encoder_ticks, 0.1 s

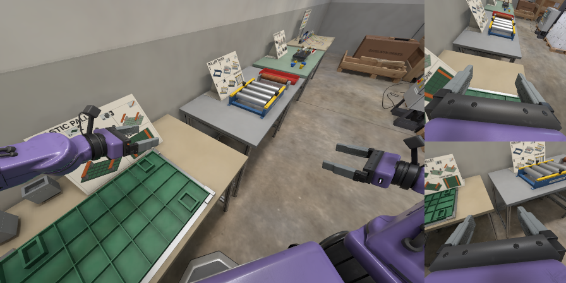R joints 170 11 -80 132 103 -103 62, 301 -472 257, 84 38 -39, 43 -90 5, 94. L joints 164 48 20 128 12 -6 111, 515 112 292, 58 -69 -43, -76 -64 -1, 94. Torso joints 755. Base. Head -15 46. Camera 127 -20 618, 67 -17 -72, -25 -97 0
3979,2168,1137,3552,3218,872,2750,94,3916,2595,2277,3502,2187,1978,3314,94,755,0,0,2048,1882,2573

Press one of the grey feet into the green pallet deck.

3979,2168,1138,3552,3218,873,2750,94,3916,2595,2277,3503,2187,1978,3314,94,755,0,0,2117,1882,2573
